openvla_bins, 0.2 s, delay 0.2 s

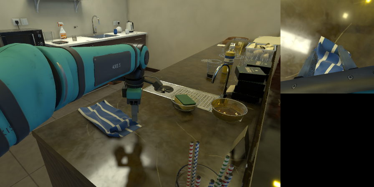R -19 79 655, 1 90 44, -6 44 -90, 49. Camera 424, 0 -90 -44

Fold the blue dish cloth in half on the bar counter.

112 128 134 128 126 127 130
